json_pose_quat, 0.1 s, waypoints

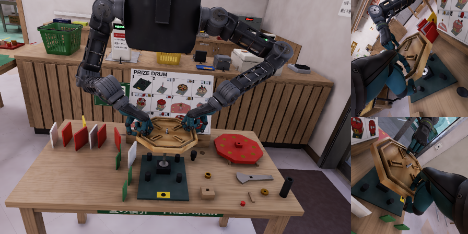R 425 -56 997, 23 9 -97, 9 99 12, 10, tips 17 29 107, 18 64 108, 6 45 63, -10 42 56. L 375 156 998, 23 -10 -97, -8 99 -12, 10, tips 19 -29 107, 22 -62 109, 6 -45 62, -10 -43 56. Base. Camera 1208 -11 1516, -88 9 -47, 5 99 10
{"right": {"position": [0.425, -0.056, 0.997], "rotation": [0.115, 0.054, 0.990, 0.053], "gripper": 0.010, "thumb": [0.017, 0.029, 0.107], "index": [0.018, 0.064, 0.108], "middle": [0.006, 0.045, 0.063], "ring": [-0.010, 0.042, 0.056]}, "left": {"position": [0.375, 0.156, 0.998], "rotation": [0.113, -0.048, 0.991, -0.055], "gripper": 0.010, "thumb": [0.019, -0.029, 0.107], "index": [0.022, -0.062, 0.109], "middle": [0.006, -0.045, 0.062], "ring": [-0.010, -0.043, 0.056]}, "base": [0.000, 0.000, 0.000]}

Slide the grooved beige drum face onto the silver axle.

{"right": {"position": [0.425, -0.056, 0.989], "rotation": [0.115, 0.056, 0.990, 0.054], "gripper": 0.000, "thumb": [0.018, 0.043, 0.100], "index": [0.021, 0.049, 0.100]}, "left": {"position": [0.374, 0.156, 0.991], "rotation": [0.113, -0.049, 0.991, -0.056], "gripper": 0.000, "thumb": [0.021, -0.042, 0.099], "index": [0.021, -0.046, 0.098], "middle": [0.006, -0.044, 0.063]}}
